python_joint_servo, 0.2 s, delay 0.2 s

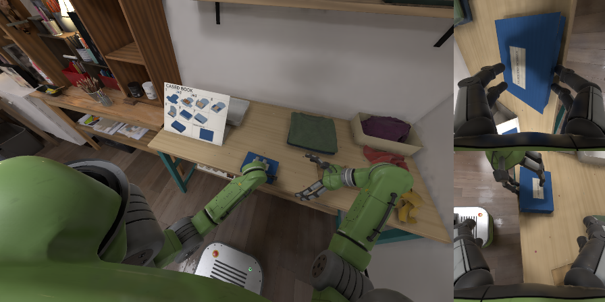R joints 20 -25 82 55 95 -136 46, 499 -175 161, 22 63 -75, 97 -8 22, 126, tips 18 -91 136, 18 91 136, -18 91 135, -18 -91 136. L joints -30 -23 51 79 9 -87 50, 536 11 52, 61 -5 -79, -79 6 -61, 80, tips 18 49 146, 18 -48 147, -18 -48 147, -18 49 146. Torso joints 716. Base. Camera 102 25 735, 57 21 -79, 34 -94 0
right.servo_j([0.352, -0.434, 1.438, 0.952, 1.656, -2.374, 0.811])
right.gripper.move(0.126)
right.move_thumb(0.018, -0.091, 0.136)
right.move_index(0.018, 0.091, 0.136)
right.move_middle(-0.018, 0.091, 0.135)
right.move_ring(-0.018, -0.091, 0.136)
left.servo_j([-0.521, -0.396, 0.883, 1.387, 0.165, -1.514, 0.880])
left.gripper.move(0.080)
left.move_thumb(0.018, 0.049, 0.146)
left.move_index(0.018, -0.048, 0.147)
left.move_middle(-0.018, -0.048, 0.147)
left.move_ring(-0.018, 0.049, 0.146)
torso.move(0.716)
base.move(0.000, 0.000, 0.000)

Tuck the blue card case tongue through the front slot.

right.servo_j([0.351, -0.437, 1.439, 0.953, 1.655, -2.374, 0.814])
right.move_thumb(0.018, -0.091, 0.135)
left.servo_j([-0.532, -0.437, 0.917, 1.428, 0.177, -1.555, 0.896])
left.move_thumb(0.018, 0.048, 0.146)
left.move_ring(-0.018, 0.048, 0.147)
